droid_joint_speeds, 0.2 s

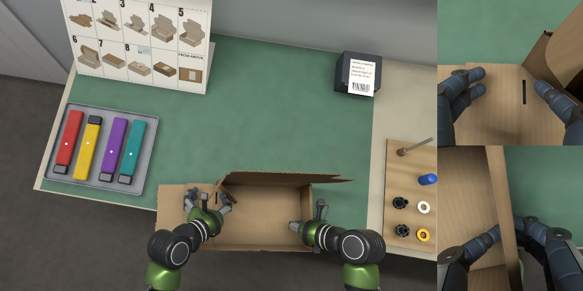R joints -4 12 88 38 -90 86, 582 -120 790, 22 -1 -98, 11 -99 4, 3, tips 0 -15 144, 12 5 145, -12 6 146. L joints 0 -1 100 41 -64 73, 606 166 814, 63 6 -77, 9 -100 -1, 60, tips 0 39 146, 12 -39 146, -12 -38 147. Torso joints 604. Base. Camera 509 127 1760, 25 4 -97, 18 -98 1

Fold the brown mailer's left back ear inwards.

[0.00, 0.00, -0.01, 0.00, 0.00, 0.00, 1.00, 0.000, 0.000, 0.000, 0.000, 0.000, 0.000, 0.000, 0.000, 0.000, -0.17, 0.00, -0.13, 0.02, 0.37, -0.15, 0.52, 0.000, 0.000, 0.000, 0.000, 0.000, 0.000, 0.000, 0.000, 0.000, 0.000, 0.000, 0.000, 0.00]
